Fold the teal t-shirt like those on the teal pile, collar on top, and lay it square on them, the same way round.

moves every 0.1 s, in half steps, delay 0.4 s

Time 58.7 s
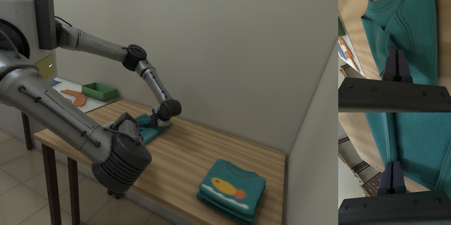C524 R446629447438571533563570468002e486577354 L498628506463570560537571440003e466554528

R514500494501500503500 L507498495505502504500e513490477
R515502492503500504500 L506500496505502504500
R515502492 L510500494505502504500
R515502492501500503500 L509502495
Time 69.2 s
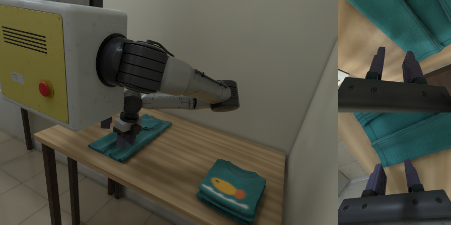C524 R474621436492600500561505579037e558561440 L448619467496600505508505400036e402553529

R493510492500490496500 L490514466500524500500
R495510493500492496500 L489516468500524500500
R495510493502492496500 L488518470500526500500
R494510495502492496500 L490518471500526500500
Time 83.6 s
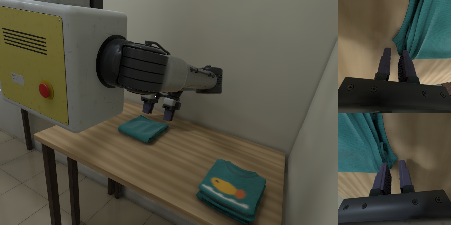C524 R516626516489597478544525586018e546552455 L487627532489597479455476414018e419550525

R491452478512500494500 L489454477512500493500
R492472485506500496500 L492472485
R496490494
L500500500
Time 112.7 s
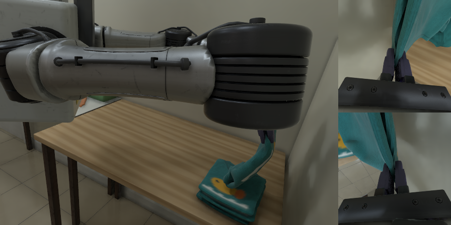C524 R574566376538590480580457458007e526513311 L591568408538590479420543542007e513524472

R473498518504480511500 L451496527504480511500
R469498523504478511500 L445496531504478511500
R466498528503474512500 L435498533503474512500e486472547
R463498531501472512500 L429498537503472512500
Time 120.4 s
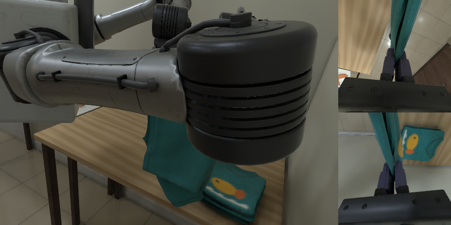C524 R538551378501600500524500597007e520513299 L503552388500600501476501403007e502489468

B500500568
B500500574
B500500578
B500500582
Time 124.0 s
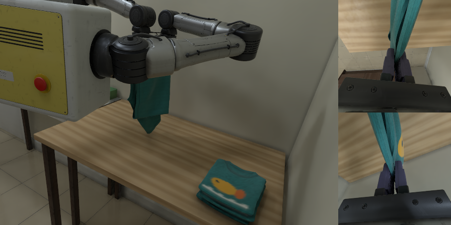C524 R504551496500600501427500568007e564513441 L479552470499600500573501432007e408489507

R545496475 L545496475
R554496471 L554496466
R546498473 L547496472
R535498479 L535496477
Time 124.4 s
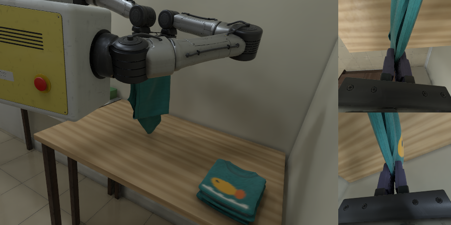C524 R505551495500600501427500568007e564513441 L479552470499600500573501432007e408489507

R527498482498498499500 L527498480500498500500
R519500485 L521500484
R510500489500498500500 L512500488501498498500
R498504495500496500500 L502504492501496498500
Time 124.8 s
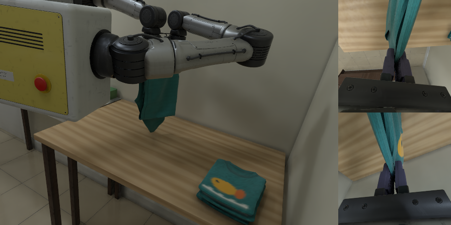C524 R515551490500600501427499568007e569516431 L489551463499600500573501432007e417490502

R487508498498496499500 L489508495
R474516503498496499500 L479516501498496499500
R466524506499494497500 L471524504496494498500e479498516
R458532509499492497500 L462532504496492498500
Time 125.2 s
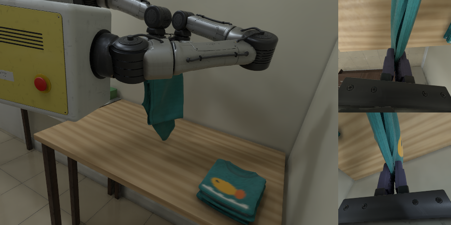C524 R518551487500600500426500568007e571517426 L493551460500600501574501432007e422491499

R451534510499492497500e482498547 L458534504499492497500
R447538512496494498500 L457538506499494497500
R450538511497494496500 L456540508497494496500
R452538512497492496500 L457538506497492496500
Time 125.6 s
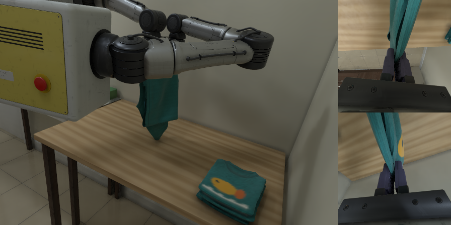C524 R512555487502600499424502565007e569517430 L488555460501600499576499435007e420491501

R454538509497492496500 L458538504497492496500
R456538508497494496500 L461536503497494496500
R456538508499494497500 L462538504496494498500
R457538510497494496500e470508548 L464538505497494496500
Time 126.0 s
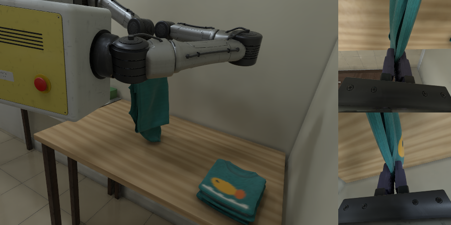C524 R502563490504600498421504561007e565518440 L479563462503600498579496439007e414492506

R459538511497494496500 L464538505495494496500e477510516
R459540511498494495500 L464538505495494496500
R457542510496494494500 L464540505496492494500
R458544509496494494500 L462542504496494494500
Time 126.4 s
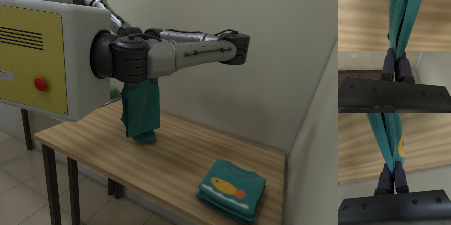C524 R492571492506600496418507557007e560520451 L471571462505600496582494443007e408495510

R458542509496494494500 L462540506496494494500
R458540509496494494500 L464542505496494494500
R459540507495494493500 L462542504496496494500
R460540505495496493500 L463540502495496493500
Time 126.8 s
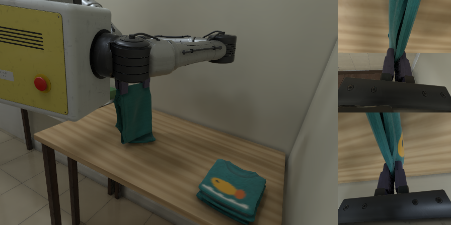C524 R484579494511599493416512553007e553523462 L464580463510599494584488447007e403497514

R460540505495496493500 L463540502495496491500
R460538505497496492500 L463540502495496491500
R458540504495496491500 L463540502494496490500
R459540502496496489500 L462540501494496490500e457542519
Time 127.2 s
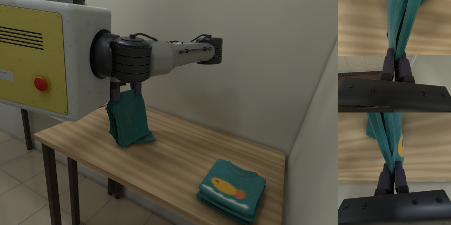C524 R475588496516598491415518549007e544527471 L456589465514599492585483450007e398502518

R459540502494496488500 L460540501494496490500
R459540502494496488500e442518532 L462540501494496488500
R459540502494496490500 L462540500494496488500
R461538503494498490500 L462538500494498488500
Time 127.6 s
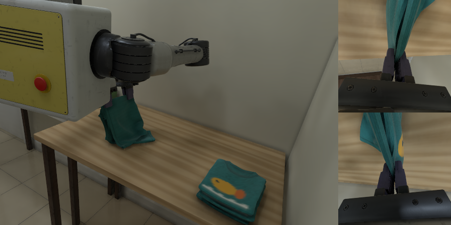C524 R466596497522597488415525547007e534532480 L448597465521597488585475453007e390510522

R462538501494500488500 L464538500494500490500
R462538501494500488500 L463538502494500490500
R462540501494498488500e466520510 L462538501494500488500e435548502
R462538501494498488500 L462538501494500488500
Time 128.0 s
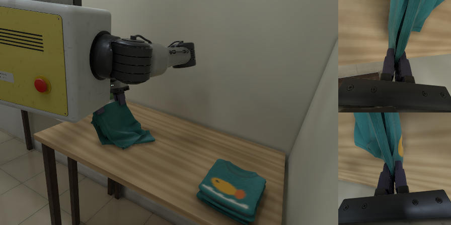C524 R458605498530594484416534543007e521537487 L440605465529594485584467457007e379521526

R462538501494500488500 L462538500494500488500
R462538500494500488500 L462538500494498488500e416558486
R464536500494500488500 L462534500494498488500e407562477
R464538500494500488500 L462536500493500488500e404560469
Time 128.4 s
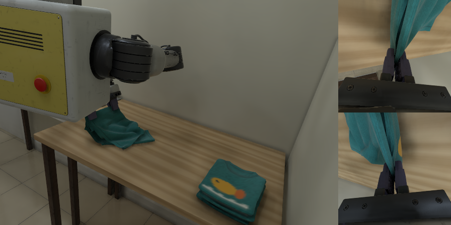C524 R450613498537591480419542541007e509543491 L433613466537591481581458458007e366533527

R464538500494500488500 L464538500493500488500e410554465
R462536500494500488500 L464538500493500488500
R466534501494500488500 L467534500494500488500e432532465
R478522500497500492500 L478520500497500492500
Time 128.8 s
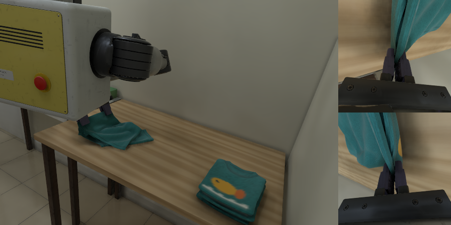C524 R442621498545586476423551539007e496549493 L425621466544587477577450461007e349544525

L491508500
hold
hold
hold
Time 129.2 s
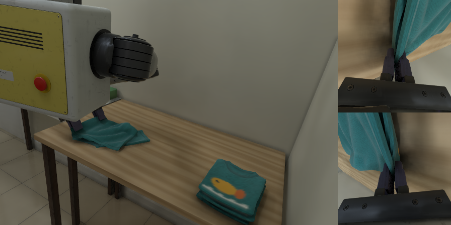C524 R435628499551581473428558537007e483556492 L418628466551582473573442463007e333553518

hold
hold
hold
hold
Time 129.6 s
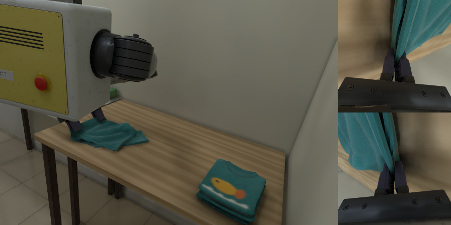C524 R435628499552581473428559537007e482557492 L418629466552581473572442463007e331554517

hold
R495500502498498499500 L497502501
R489498504498494499500 L494502504498496499500e481510489
R484500506499494497500 L490502506498494499500
R481500507499494497500 L487502505498494499500e468512480
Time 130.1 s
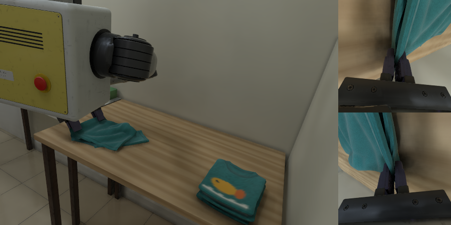C524 R434628498552581473428559537007e482556492 L418629466552581473572442463007e331554517

R480500508499494497500 L488502506499494497500
R480502508498494499500 L487504505499494497500
R479502507498494499500 L487502505499494497500
R479502507499492497500 L487500505499494497500
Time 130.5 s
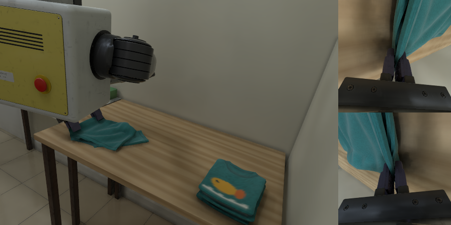C524 R432628499554580474428560535007e479557492 L416629467553581474573441465007e328555515

R480502508 L488500507499494497500
R483502507501494498500 L488502506499494497500
R485500508501494498500 L491502505500494500500
R487500505 L492502503500494500500
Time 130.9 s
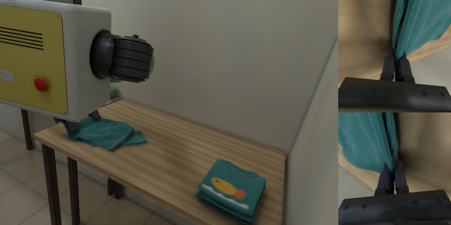C524 R428629501555579475427561531007e474557492 L414630468555580476574440469007e322556511

R492500503498498499500 L495500502
hold
hold
hold
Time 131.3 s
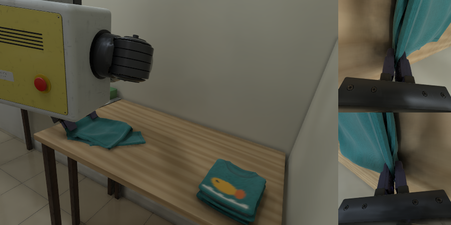C524 R424629503558579478426562528007e468558491 L411630469556580478574439472007e317556509

L500500500
R500500500500500500513 L500500500500500500513
R499502502502500501500 L501500498
R500502504 L502498496501500498500
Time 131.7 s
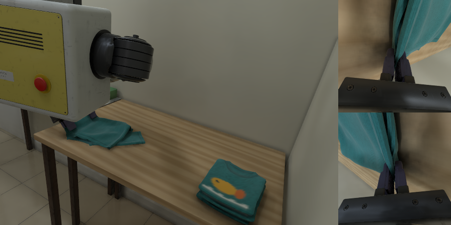C524 R424629503558578478426562527007e467558491 L411630469557579478574439473007e316556508

hold
hold
hold
R497500501 L499500502
R492500503501500503500 L492500503499500502500
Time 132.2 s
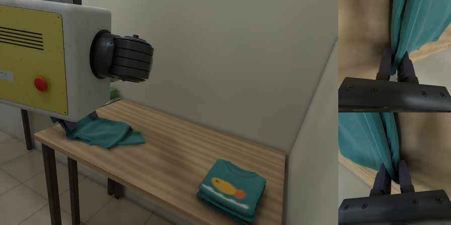C524 R424629504558579478426562527020e467558491 L411630469557579479574439472020e316557508

R485500504502500505500 L484500506500500504500
R479500507502500505500 L479500507502500505500e483492489
R476500508503500508500e485494499 L476500508503500508500
R473500509504500511500 L473500509504500511500e480492486
R472498511505500513500 L472498511505500513500
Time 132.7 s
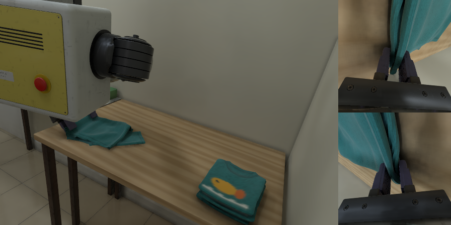C524 R423629504557579479425561527020e467558491 L410630469557579479575439472020e316556507

R472498511505500513500 L473498509505500513500e482492487
R472496511505500513500 L473496509505500513500
R476488513506500512500 L476490513506500512500e480492486
R481478515504500511500 L482480518505500509500e480490486
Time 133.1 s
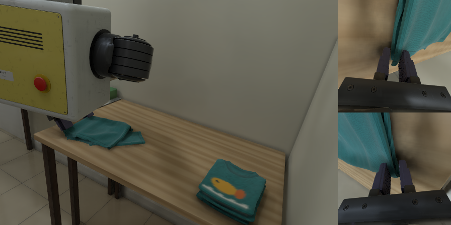C524 R417629506552583480422555529020e464557491 L405630471552583481578445471020e312554505

R490468520503500508500 L492468521503500508500
R498464521502500505500 L498462521502500505500
R502476514 L502474514
hold
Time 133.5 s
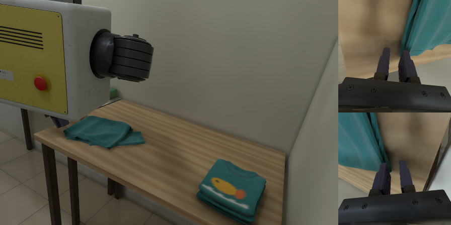C524 R412627508544588484417547531020e463556490 L400628474544588484583453469020e308552503

R501500498
L500502500
hold
hold
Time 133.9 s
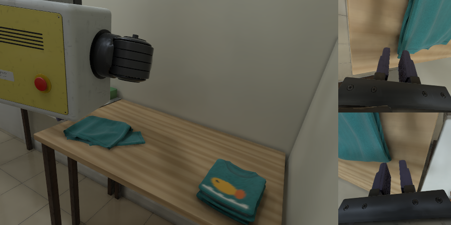C524 R412622512541590484416544531020e464553492 L399622477541590485584456469020e306548502

L500500500
hold
L501500503
hold
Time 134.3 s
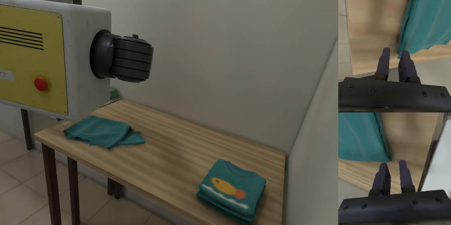C524 R412622512541590484416544531020e464553492 L399622477541590485584456469020e306548502

hold
hold
R522494486505510504514 L507496499503512504514
R543488474507522508500 L513494500503524508500
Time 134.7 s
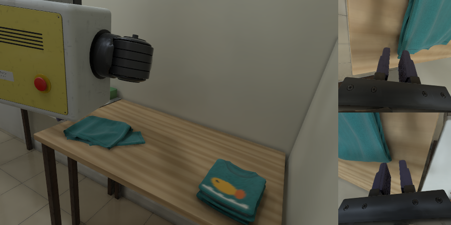C524 R412622512541590484416544531020e464553492 L399622477541590485584456469020e306548503

R560486469508528511500 L521492502505530509500
R556488467506528510500e588488507 L521492502505530509500
R549488464506528510500 L514492498505530509500
R544488464506528510500 L512494499505528509500
R546490465506528510500 L513494500505528507500
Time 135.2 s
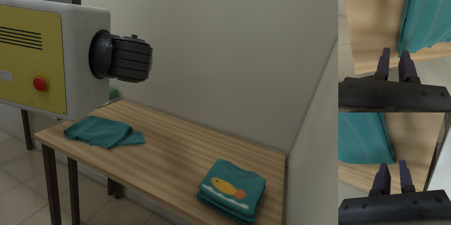C524 R416621509537591484417541538020e472552493 L400622477538591483582459461020e310547506

R546492465506526510500 L514496498505530507500
R542494465506526510500 L512496497505530509500
R539494465506528510500 L511496496505528509500
R539496465506528510500 L509496495505528509500
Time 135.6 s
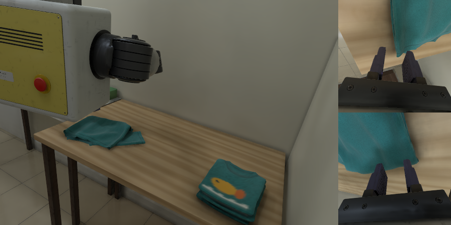C524 R426618501527595483424532557034e490550493 L403620477528594479574465443034e320543513

R537496465506528510500 L508498497505530509500
R534498466506526510500 L508498497503530508500e552480521
R533498469507526508500 L508498497503528508500
R530500470505528507500 L508500497504528506500
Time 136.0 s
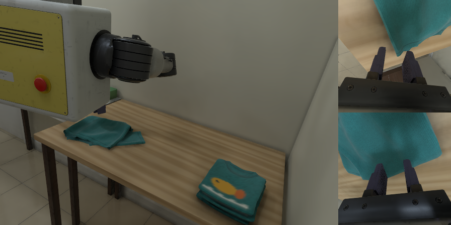C524 R435617494517597484435523572034e505551491 L406619477518596478562471427034e330541519

R529500467504528506500 L506500496505528504500
R527502467503528504500 L505500494504526502500e522506506
R525502466500526500500 L505502494503526499500e508518502
R525502463498526499500 L503504493504526497500
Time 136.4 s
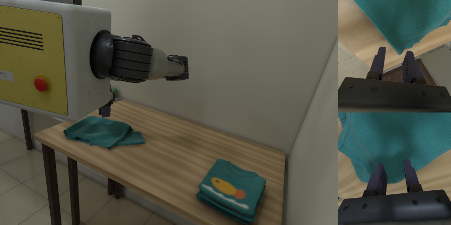C524 R443616487507599487449515585034e518552486 L408619476507597478547477415034e340537523

R523504462498526499500 L503502493504526497500
R521506461499528497500 L504502491503526499500
R519506460499528497500 L504504491503526499500
R516508459500528500500 L502506492503526499500
